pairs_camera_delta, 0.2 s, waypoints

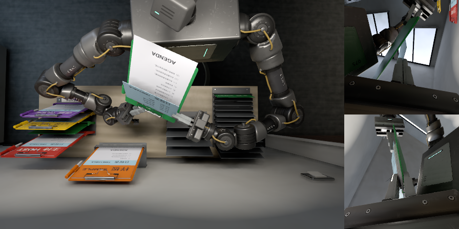R -121 -25 918, 76 -16 -63, 35 -72 60, 12. L 12 4 841, -90 -43 -4, -40 87 -29, 0. Base. Camera 2106, -1 -4 -100

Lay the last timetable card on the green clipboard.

R: position x=+1 y=+0 z=-1 rotation rx=-0.1 ry=-0.2 rz=+0.1 grip=-12 | L: position x=+2 y=-3 z=+8 rotation rx=+0.0 ry=-0.1 rz=-0.4 | base forward=+0 left=+0 turn_left=-0.1
